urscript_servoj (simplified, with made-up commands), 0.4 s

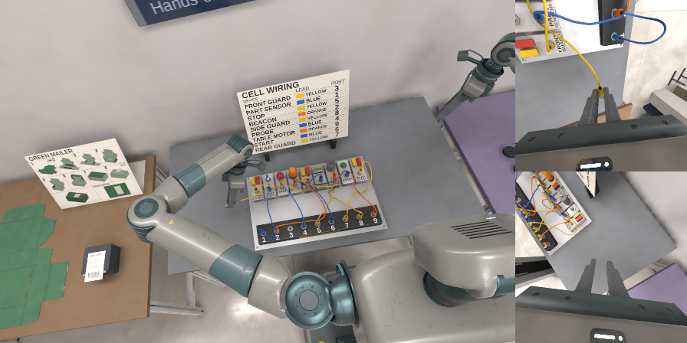R joints 82 59 -69 97 -79 93 -6, 601 -340 276, 0 30 -95, 71 -67 -21, 26. L joints 97 60 -112 113 -91 103 -36, 457 451 168, -32 35 -88, -95 -9 31, 13. Torso joints 774. Base. Camera 29 250 1163, 47 7 -88, -13 -98 -15
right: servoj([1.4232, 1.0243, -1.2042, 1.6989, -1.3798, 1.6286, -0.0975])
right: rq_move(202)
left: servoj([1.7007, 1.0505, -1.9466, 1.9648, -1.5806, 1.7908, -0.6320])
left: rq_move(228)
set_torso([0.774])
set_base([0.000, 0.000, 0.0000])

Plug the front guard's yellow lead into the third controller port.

right: servoj([1.4214, 1.0256, -1.2046, 1.7009, -1.3808, 1.6264, -0.0972])
left: servoj([1.7605, 0.9904, -1.8938, 1.8131, -1.3063, 1.8548, -0.9619])
left: rq_move(254)
set_torso([0.775])
set_base([0.000, 0.000, 0.0003])
